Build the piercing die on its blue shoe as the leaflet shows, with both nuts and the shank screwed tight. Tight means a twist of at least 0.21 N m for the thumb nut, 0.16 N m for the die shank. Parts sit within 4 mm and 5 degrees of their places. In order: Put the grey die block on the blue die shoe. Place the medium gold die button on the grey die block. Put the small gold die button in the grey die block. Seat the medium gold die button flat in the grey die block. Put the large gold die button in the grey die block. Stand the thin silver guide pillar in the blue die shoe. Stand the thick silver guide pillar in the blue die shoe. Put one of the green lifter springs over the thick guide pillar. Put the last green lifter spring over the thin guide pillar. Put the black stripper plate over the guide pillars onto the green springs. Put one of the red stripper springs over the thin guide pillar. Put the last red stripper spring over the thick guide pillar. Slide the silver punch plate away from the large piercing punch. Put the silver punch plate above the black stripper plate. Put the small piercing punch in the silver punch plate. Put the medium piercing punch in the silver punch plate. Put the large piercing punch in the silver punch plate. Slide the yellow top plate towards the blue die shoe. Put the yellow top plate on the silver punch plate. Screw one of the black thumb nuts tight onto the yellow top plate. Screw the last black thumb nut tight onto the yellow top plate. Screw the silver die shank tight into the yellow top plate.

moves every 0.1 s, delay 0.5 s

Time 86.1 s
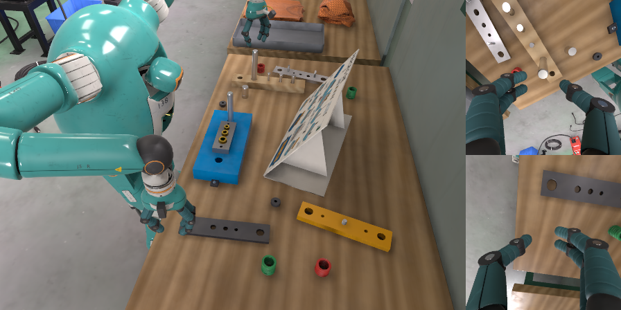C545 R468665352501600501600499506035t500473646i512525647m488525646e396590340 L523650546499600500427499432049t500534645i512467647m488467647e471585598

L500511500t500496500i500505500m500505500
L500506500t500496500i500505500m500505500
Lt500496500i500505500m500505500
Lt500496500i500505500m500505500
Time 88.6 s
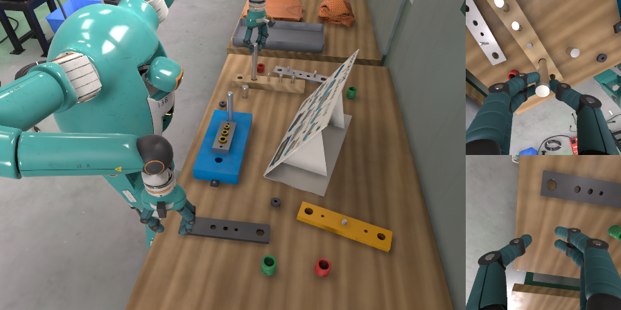C545 R468665352501600501600499506035t500473646i512525647m488525646e396590340 L523655545499600500427499432013t500516645i512487646m488486647e472586598

L498496447e529488468
L495498442e530490464
L493499440e529491460
L492498440e526490457
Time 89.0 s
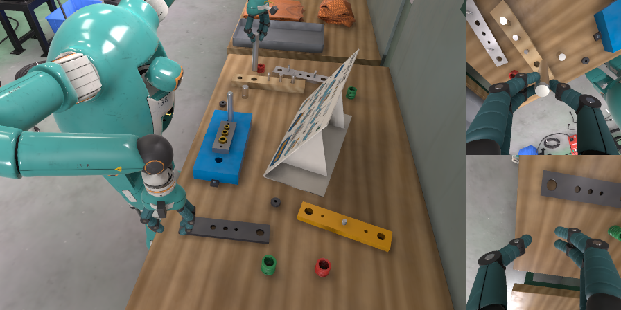C545 R468665352501600501600499506035t500473646i512525647m488525646e396590340 L523641533499600500427499432013t500516645i512487647m488486647e478582592

L490499441499500500500e523491455
L488500442e521494454
L486497442e516493453
L484499443e514494451
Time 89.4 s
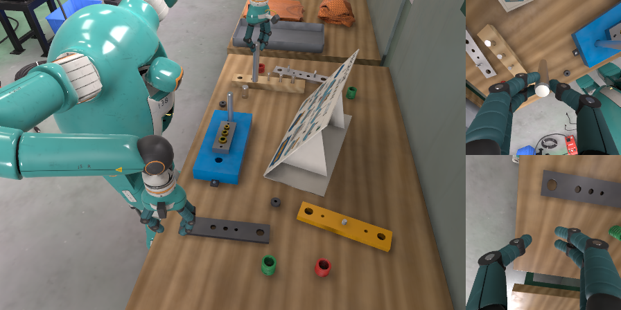C545 R468665352501600501600499506035t500473646i512525647m488525646e396590340 L522640512498600501427499432013t500516645i512487647m488486647e488578581

L482498444e509494450
L480499444e506496449
L478497444e501495448
L476501446e499498448
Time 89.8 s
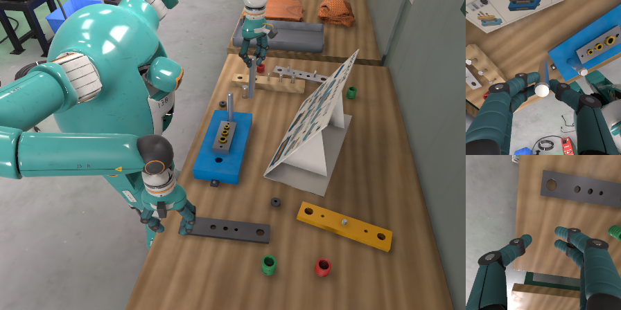C545 R468665352501600501600499506035t500473646i512525647m488525646e396590340 L517640487498600500427499432013t500516645i512487647m488486647e498574561

L475499447e495498449
L474498448e492499450
L475499454e490500455
L477499461e489501462
